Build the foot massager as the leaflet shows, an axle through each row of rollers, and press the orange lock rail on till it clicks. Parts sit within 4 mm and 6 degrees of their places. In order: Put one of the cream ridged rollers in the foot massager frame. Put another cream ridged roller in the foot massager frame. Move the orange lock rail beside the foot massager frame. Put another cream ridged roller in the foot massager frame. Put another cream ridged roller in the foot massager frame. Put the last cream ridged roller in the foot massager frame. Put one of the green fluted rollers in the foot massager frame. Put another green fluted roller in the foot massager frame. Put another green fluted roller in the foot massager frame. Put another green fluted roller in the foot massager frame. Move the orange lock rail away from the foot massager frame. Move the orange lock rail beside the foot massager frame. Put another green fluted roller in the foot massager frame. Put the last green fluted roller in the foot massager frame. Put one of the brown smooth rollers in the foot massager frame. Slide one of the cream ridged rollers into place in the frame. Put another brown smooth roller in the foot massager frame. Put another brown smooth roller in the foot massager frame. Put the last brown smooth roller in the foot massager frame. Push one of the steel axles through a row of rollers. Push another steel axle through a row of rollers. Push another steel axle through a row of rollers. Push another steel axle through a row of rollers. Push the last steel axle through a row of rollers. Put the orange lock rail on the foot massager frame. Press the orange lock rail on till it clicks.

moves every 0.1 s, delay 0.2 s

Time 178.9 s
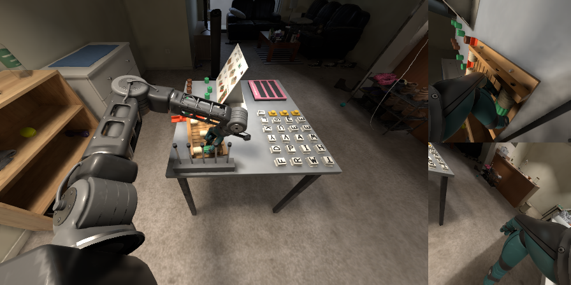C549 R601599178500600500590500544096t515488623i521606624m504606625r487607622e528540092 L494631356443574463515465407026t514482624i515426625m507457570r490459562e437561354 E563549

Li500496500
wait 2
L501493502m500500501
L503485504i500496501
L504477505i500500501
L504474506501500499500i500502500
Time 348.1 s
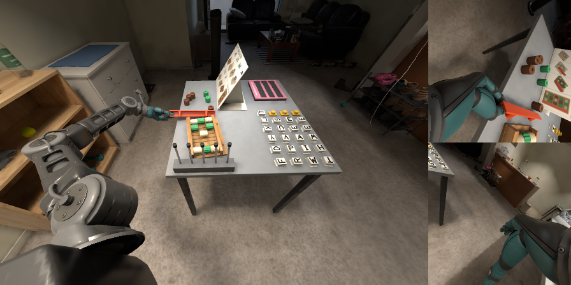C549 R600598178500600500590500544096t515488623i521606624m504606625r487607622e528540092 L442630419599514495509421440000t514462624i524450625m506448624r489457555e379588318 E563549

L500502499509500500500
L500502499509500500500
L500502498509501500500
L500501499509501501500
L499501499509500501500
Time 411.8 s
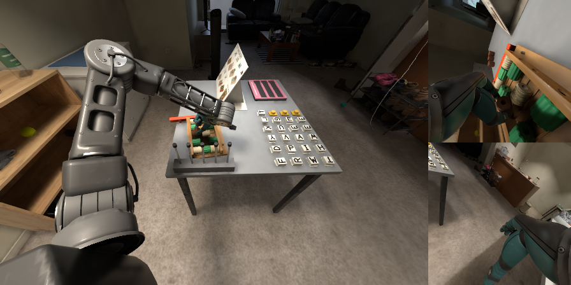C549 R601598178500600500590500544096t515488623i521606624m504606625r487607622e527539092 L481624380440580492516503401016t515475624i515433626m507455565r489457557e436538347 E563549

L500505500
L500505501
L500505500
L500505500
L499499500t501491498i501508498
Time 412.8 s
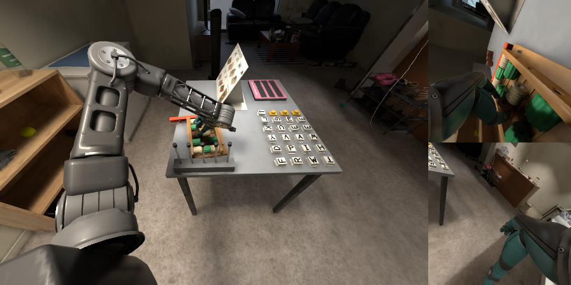C549 R601598178500600500590500544096t515488623i521606624m504606625r487607622e527539092 L481626380440580492516503401016t515475624i515433626m507455564r489457557e437539347 E563549

L501500500t500493499i501507498
L501502500r500500501
L502502500m500500501
L502502500
L502503500
L502503500
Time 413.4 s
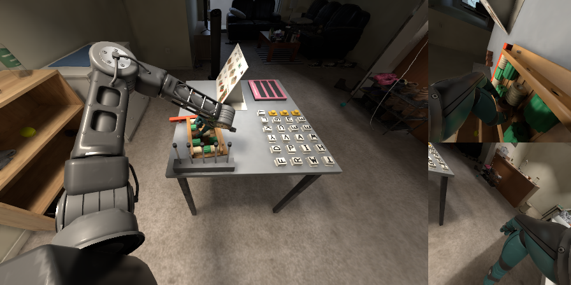C549 R601598178500600500590500544096t515488623i521606624m504606625r487607622e527539092 L481626380440580492516503401016t515475625i515433625m507455565r490457557e438539347 E563549

L502503500
L502503500
L503502500
L503502500
L502502500
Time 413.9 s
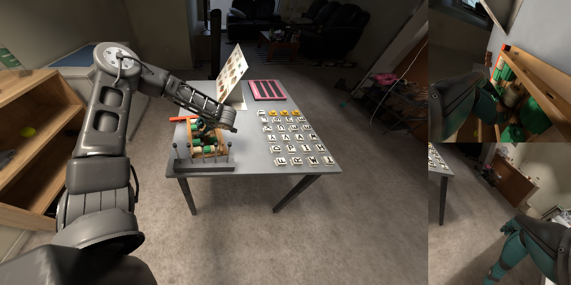C549 R601598178500600500590500544096t515488623i521606624m504606625r487607622e527539092 L483628380440580492516503401016t515475625i515433625m507455565r490457557e439540348 E563549

hold
L500500500t502492498i502508498
Lt502491498i502509498m500500499r500500499
hold
Lm500500498
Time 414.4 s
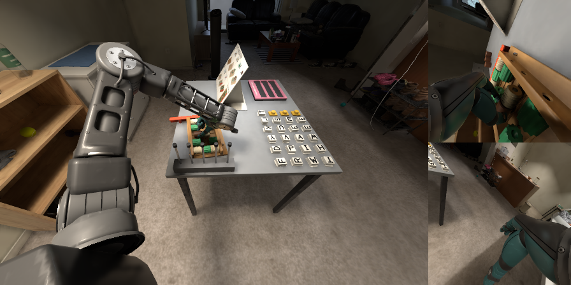C549 R601598178500600500590500544096t515488623i521606624m504606625r487607622e527540092 L483628380440580492516503401016t514475624i515433625m507455565r490457557e441540348 E563549

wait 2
Lt501494499i500506499
Lt500498500i500502500
Lt500501500i500499500m500500501
Lt500504500i501497500
L499501500t500505500i500496500
Li500497500
Lt501501500i500497500m500501503r500501503
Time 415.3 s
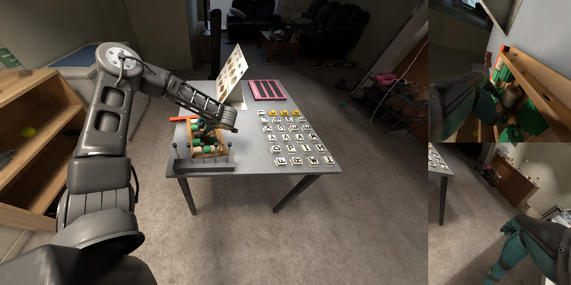C549 R601598178500600500590500544096t515488623i521606624m504606625r487607622e527539092 L483628380440580492516503401019t514477624i515430626m507455564r490457557e440540348 E563549

Lm500501506r500501505
L501499500t501500500r500502506
L505499500m499500506r500501505
L508500501m499500505r500501504
L511501501r500500503
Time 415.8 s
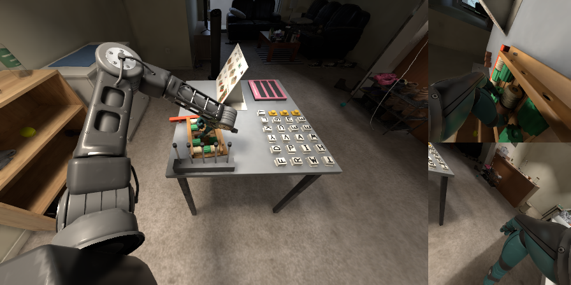C549 R601598178500600500590500544096t515488623i521606624m504606625r487607622e527539092 L483628380440580492516503401023t514480624i515427626m507457569r490459562e440540348 E563549

L512501502
L512502502
L511502502
L509503501
L506502501
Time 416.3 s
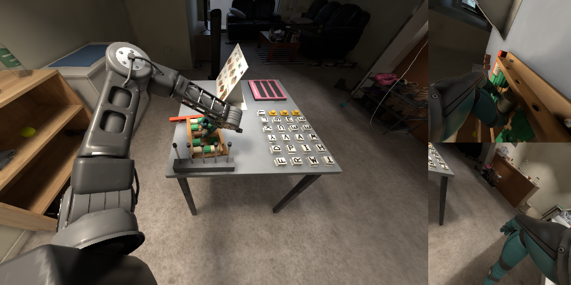C549 R601598178500600500590500544096t515488623i521606624m504606625r487607622e527539092 L489629381440580492516503401023t515480624i516426626m506457574r490459566e446540348 E563549

L503502500
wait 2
Lt501498500i500502500
Lt501495500i500506500
Lt501495500
Lt500495500i499506500
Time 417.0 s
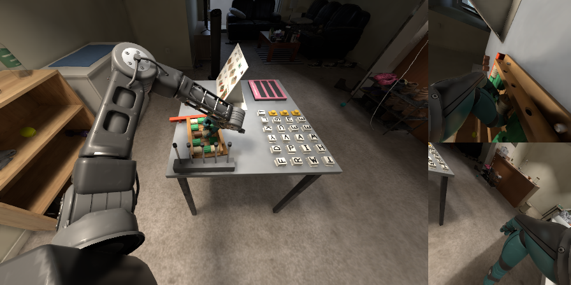C549 R601598178500600500590500544096t515488623i521606624m504606625r487607622e527539092 L491629381440580492516503401022t515479624i515428626m506457574r490459566e449540348 E563549

Lt500497499i500504499
Lt501493498i501508498m500500499r500500499
Lt501489497i502512496m500500497r500500497
Lt501488497
Li501511497m500500497r500500497
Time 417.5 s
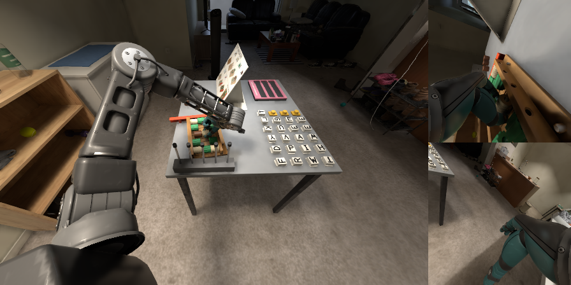C549 R601598178500600500590500544096t515488623i521606624m504606625r487607622e527539092 L491629381440580492516503401018t515477624i515431626m506457574r490459565e449540348 E563549

Lm500500497r500500497
Lm500500497
Lm500500497r500500497
L499499500
L497499500m500500497r500499497
L495500499
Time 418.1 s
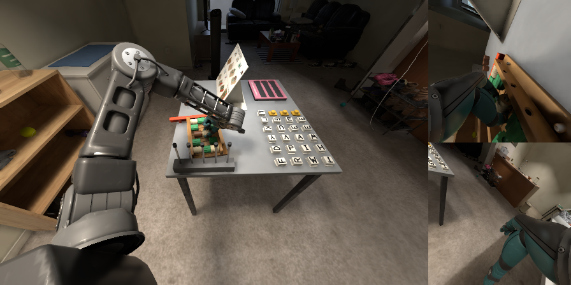C549 R601598178500600500590500544096t515488623i521606624m504606625r487607622e527539092 L491629381440580492516503401017t515476624i515431625m506457567r490459559e449540348 E563549

L494500499t500488498m500500497r500499498
L495500499
L496500499m500499498r499499499
L496500499
L496500499
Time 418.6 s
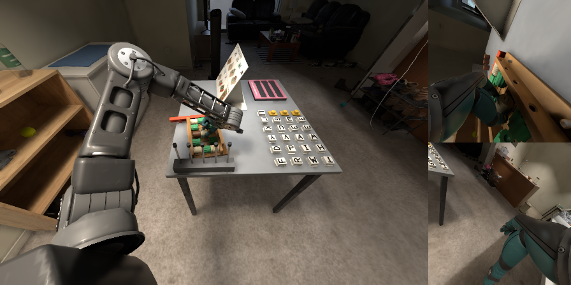C549 R601598178500600500590500544096t515488623i521606624m504606625r487607622e527539092 L489629381440580492516503401017t515476624i515431625m506457564r490458557e447540348 E563549

L497500500
L498500500
L498500500
L498500500
L498500500
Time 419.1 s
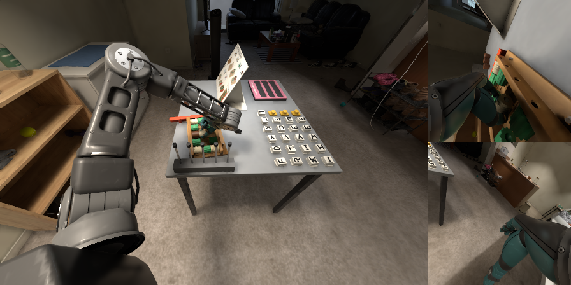C549 R601598178500600500590500544096t515488623i521606624m504606625r487607622e527539092 L487629380440580493516503401018t515476624i515431625m506456563r489457556e445540348 E563549

hold
L499500500
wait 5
Lm500499500
Lt500495499i501505499
Lt500501500i500499500m500501500
Lt500502500i500498500m500501500
Lt500502500i500497500
L500500500
Lt500501500i500499500
L501500500m500500504r500501504
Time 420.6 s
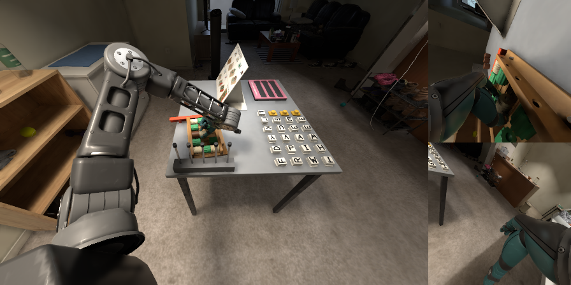C549 R601598178500600500590500544096t515488623i521606624m504606625r487607622e527539092 L487629380440580492516503401021t515478624i515429625m506456563r489457556e445540348 E563549

Lm500501507r500501505
Li500499500m500502507r501501505
Lm500500506r501501505
Lm500499505r500501505
L501496500r500501504
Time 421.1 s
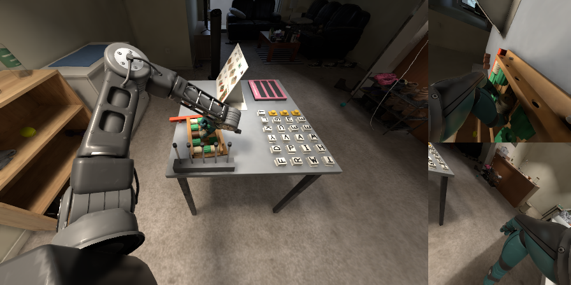C549 R601598178500600500590500544096t515488623i521606624m504606625r487607622e527539092 L487629380440580492516503401022t515479624i515427625m506458570r490459562e445540348 E563549

L503490501
L504482502m500500501
L504475503
L502471506501499499500
L500469510503498496500t500501500
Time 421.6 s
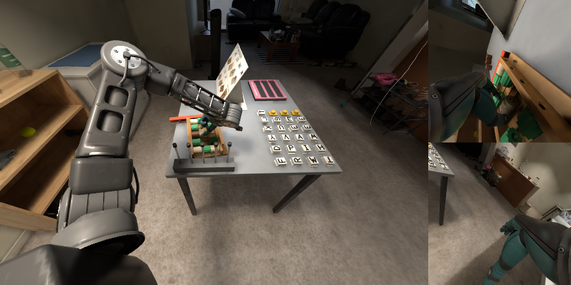C549 R601598178500600500590500544096t515488623i521606624m504606625r487607622e527539092 L488624381440580493516503401023t515479624i515427625m506456574r490460566e444539348 E563549

L495475514506496492500
L491485516508494489500i500499500
L488494517509493487500
L489497518510493487500t500501500
L489498518510493486500
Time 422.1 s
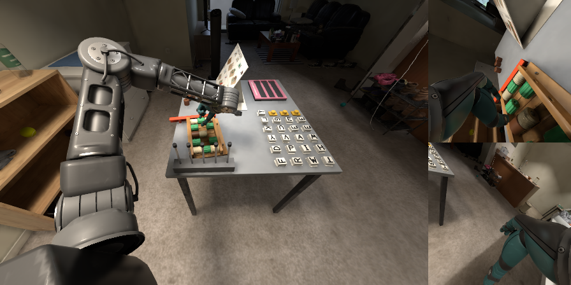C549 R600598178500600500590500544096t515488623i521606624m504606625r487607622e527540092 L487613387451587496524509403023t515480624i515426625m506457574r490460566e435537346 E563549

L488498518510493486500t500501500i500499500
L487497518510493486500t500501500e475507495
L486497518510493487500t500501500
L487497518510493487500
L487498518510493487500t500501500i500499500
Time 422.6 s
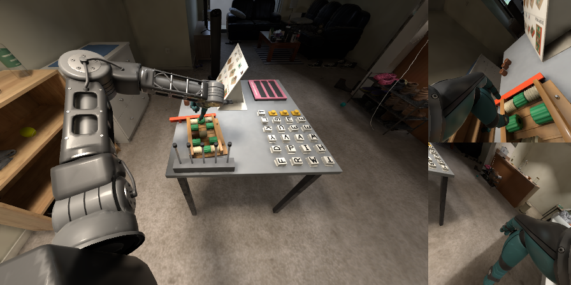C549 R601598178500600500590500544096t515488623i521606624m504606625r487607622e527540092 L482612397474596507539517409025t515481624i515425625m506456574r490460566e421543345 E563549

L487498519511493486500
L487498519511493486500t500501500
L487498518510493486500t500501500
L487498518510493487500t500501500i500499500
L487498518510493487500t500501500
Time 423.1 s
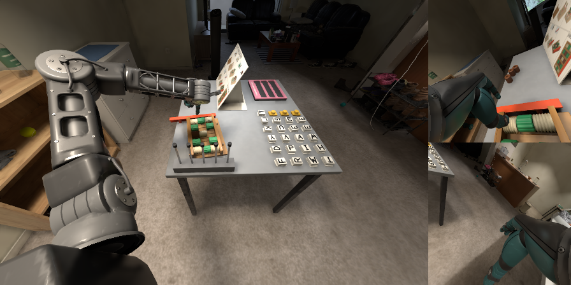C549 R601598178500600500590500544096t515488623i521606624m504606625r487607622e527540092 L476611407497597522554520418027t515482624i515424625m506456574r490460566e412541341 E563549

L488500518510493487500t500501500
L487501520510493486500
L486502523510493486500
L484505526510493486500
L483508528510493486500
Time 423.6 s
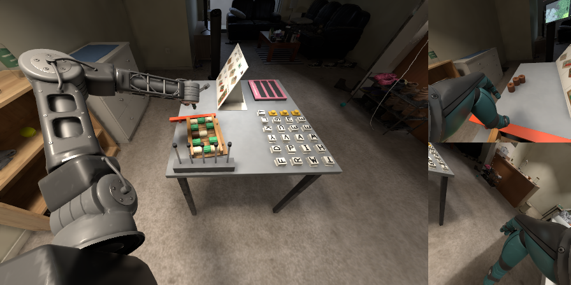C549 R601598178500600500590500544096t515488623i521606624m504606625r487607622e527539092 L470611419518590541570518431028t515483624i515423625m506456574r490460566e406540337 E563549

L483512530510493486500
L482514533510493487500
L482516534510493487500
L481517535510493487500
L482516533510494488500
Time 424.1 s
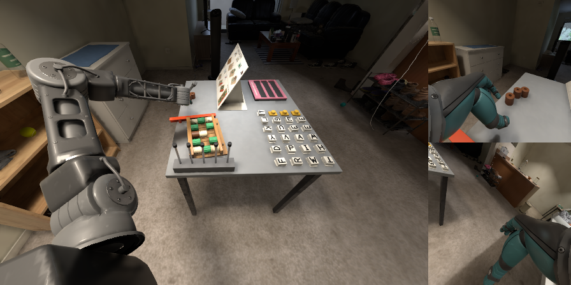C549 R601598178500600500590500544096t515488623i521606624m504606625r487607622e527539092 L463615434531577556580511441028t515483624i515423625m506456574r490460566e405544338 E563549

L484515531509494488500
L488512526507495490500
L490510521506496493500
L494505513504497496500e500514503
Le498509501
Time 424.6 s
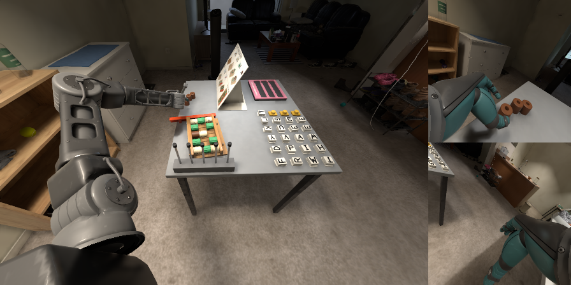C549 R601598178500600500590500544096t515488623i521606624m504606625r487607622e527539092 L456622450539561569587501450028t515483624i515423625m506456574r490460566e406554342 E563549

hold
hold
hold
hold
L502506502
L503511504
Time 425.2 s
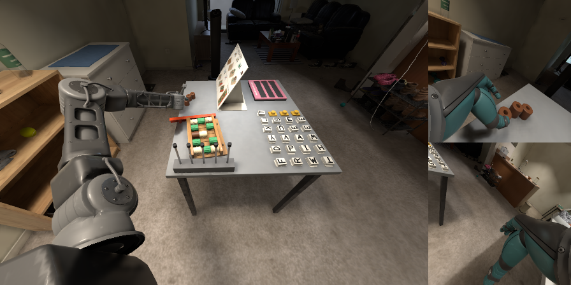C549 R601599178500600500590500544096t515488623i521606624m504606625r487607622e527540092 L454623453539558572588500452028t515483624i515423625m506456574r490460566e406558343 E563549

L505514506
L504513507
L504514506
L503512505
L502510505
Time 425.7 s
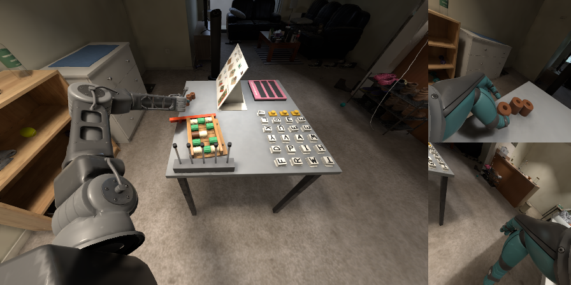C549 R601599178500600500590500544096t515488623i521606624m504606625r487607622e527540092 L456628455539558571588500452028t515483624i515423625m506456574r490460566e409563345 E563549

L502508504
L501504503
hold
L500500500
hold
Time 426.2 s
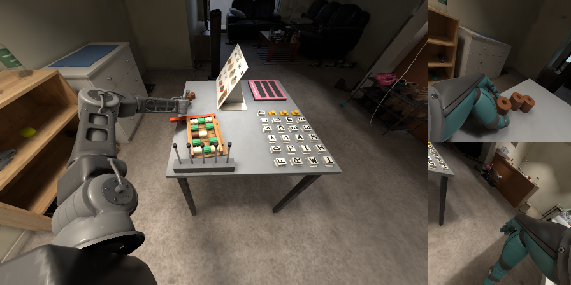C549 R601599178500600500590500544096t515488623i521606624m504606625r487607622e527540092 L457633457539558572588500452028t515483624i515423625m506456574r490460566e411567347 E563549

Lt500495500i500504500
hold
Lt500495500i500504500
Lt500496500i500504500
Lt500496500i500504500
Lt500496500i500504500
Lt500498500i500502500
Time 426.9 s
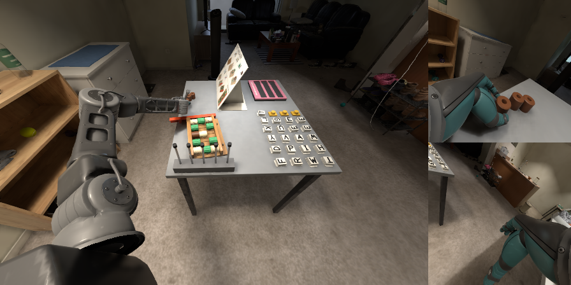C549 R601599178500600500590500544096t515488623i521606624m504606625r487607622e527540092 L457633457539558572588500452020t515477625i515428625m506456574r490460566e411567347 E563549

Lt500493498i500507498m500500498r500500498
Lt501487497i501513497m500500497r500500497
Lt501486497i502513497m500500497
Lt501486497i502514497m500500497r500500497
Lm500500497r500500497
Lm500500497
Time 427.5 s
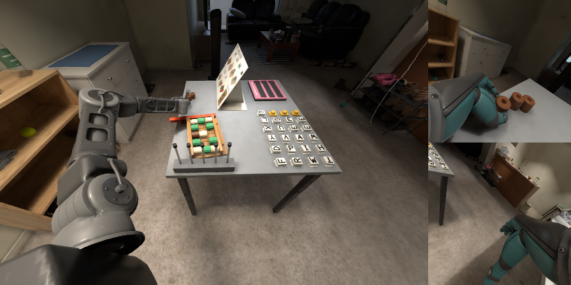C549 R601599178500600500590500544096t515488623i521606624m504606625r487607622e527540092 L457633457539558572588500452017t515475624i516430625m506456571r490460563e411567347 E563549

Lm500500497r500500497
hold
L500499500m500500497r500499497
L500492499
L501484497m500500497r500499498
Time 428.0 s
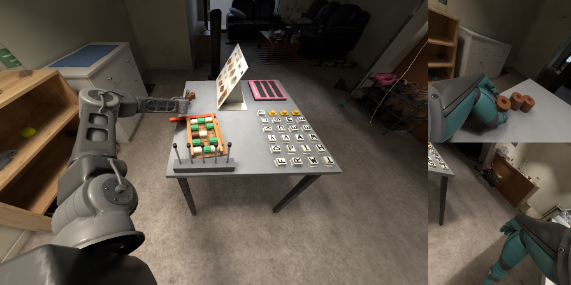C549 R601599178500600500590500544096t515488623i521606624m504606625r487607622e527540092 L457633457539558572588500452017t515475624i515430625m506456567r490460559e411567347 E563549

L500474496
L500468495
L503464491498502503500t502486497m500499499r500498499
L506465487496504506500
L509473484493505509500
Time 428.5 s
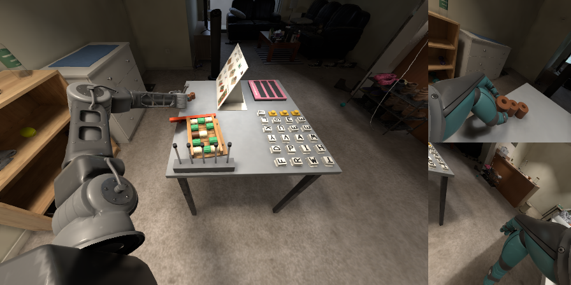C549 R600599178500600500590500544096t515488623i521606624m504606625r487607622e527540092 L458620454539559571587501452017t515475624i515430625m506456563r490458556e407560344 E563549

L511485483491506512500
L512494482490507514500
L513497482489508514500
L513497482489508514500
L512496482490508514500
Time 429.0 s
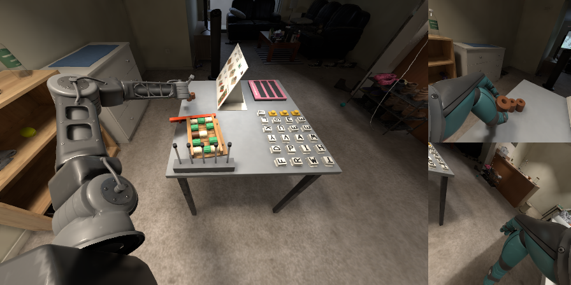C549 R601599178500600500590500544096t515488623i521606624m504606625r487607622e527540092 L463613445531576557580511441018t515475624i515430625m506455563r490457556e405554342 E563549

L512497482490508514500
L513497482490507514500
L514497482490507514500
L513497482490507514500
L513497482490507514500
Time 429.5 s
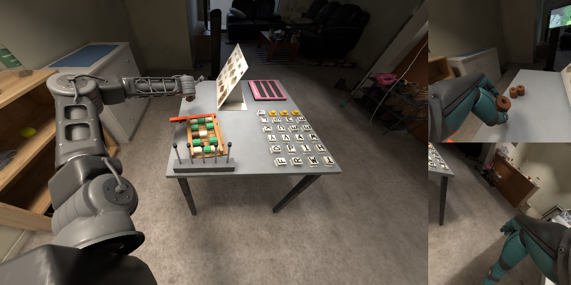C549 R601599178500600500590500544096t515488623i521606624m504606625r487607622e527540092 L468612436518589541569518430018t515475624i515430625m506455563r490457556e406554342 E563549

L513497482490508514500
L513498482489508514500
L512498482490507514500
L513498482490507514500
L514498482490507514500
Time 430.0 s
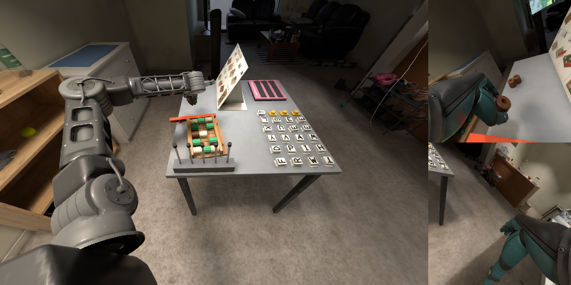C549 R601599178500600500590500544096t515488623i521606624m504606625r487607622e527540092 L474611425497598522553520417018t515475624i515430625m506455563r490457556e411559346 E563549

L514498482490507514500
L513498482490507514500
L513498482490508514500
L513499482490507514500
L511499485492505511500
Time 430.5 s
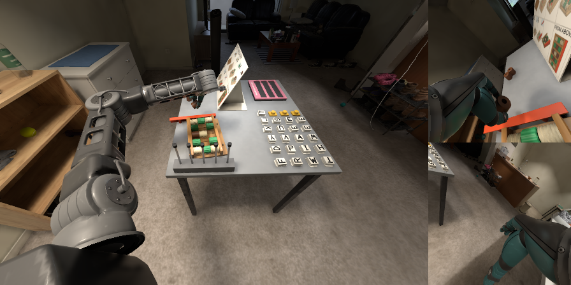C549 R601599178500600500590500544096t515488623i521606624m504606625r487607622e527540092 L479609415474596507537516408018t515475624i515430625m506455563r490457556e418574350 E563549

L508500490494504508500
L507499493496503506500e510503503
L507499493497503505500e507493503
L505498493497503505500e505486503
L505500493496503505500e504485503
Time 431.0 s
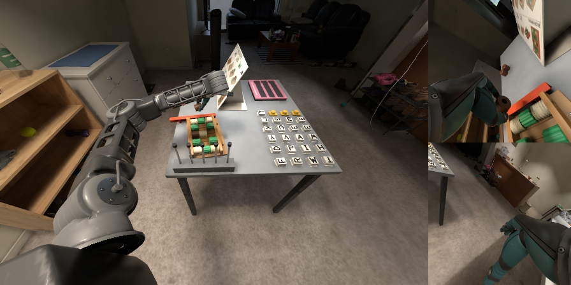C549 R600598178500600500590500544096t515488623i521606624m504606625r487607622e527540092 L484608408460592500527512405018t515475624i515430625m506455563r490457556e426580352 E563549

L505501493496502505500e504486503
Re499500500 L504501494497502504500e504486502
Re499499501 L503501494497502504500e504486501
Re499499501 L504501493496502504500e505487501
Re499499500 L504500493496502504500e506487501
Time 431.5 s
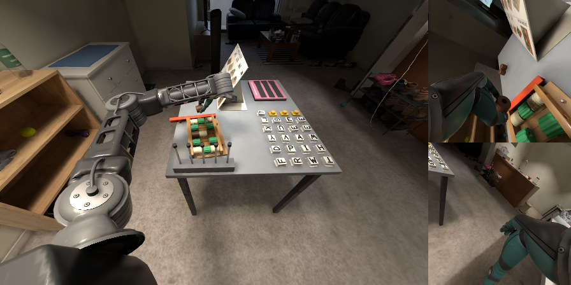C549 R601599178500600500590500544096t515488623i521606624m504606625r487607622e527539092 L485609405453588497523509403018t515475624i515430625m506455563r490457556e427575353 E563549

L504503491496502505500e506488500
Re501503499 L505511485496503507500e507489501
L506519481496503506500e507491501
L504522482497502504500
L502522486
